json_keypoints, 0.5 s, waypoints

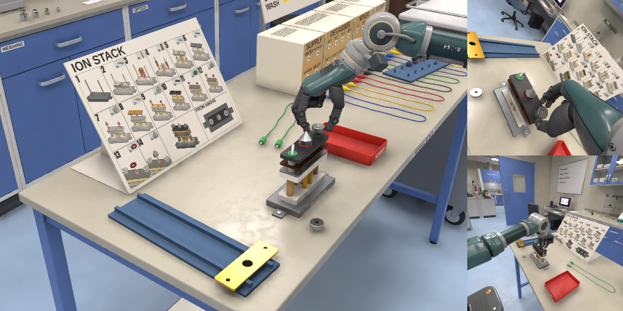R 439 -425 145, 1 1 -100, 93 38 1, 30, tips 15 24 124, 24 70 126, 6 70 125, -10 40 66, -22 39 59. Base. Camera 167 528 636, 38 -78 -50, -90 -44 0
{"arm": {"points": [438.5, -426.0, 265.0, 415.8, -434.8, 144.8, 462.5, -415.9, 145.2], "thumb": [15.0, 24.3, 124.5], "index": [23.6, 69.7, 125.6], "middle": [6.1, 69.5, 125.4], "ring": [-10.1, 40.3, 65.9], "little": [-21.8, 39.3, 59.1]}, "base": [0.0, 0.0, 0.000]}

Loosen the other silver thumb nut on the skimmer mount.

{"arm": {"points": [438.8, -426.1, 264.8, 420.1, -432.9, 144.6, 459.9, -418.2, 145.0], "thumb": [15.0, 29.2, 124.4], "index": [23.6, 63.7, 125.6], "middle": [6.1, 64.5, 125.4], "ring": [-10.1, 40.2, 65.2], "little": [-21.4, 39.3, 58.4]}}
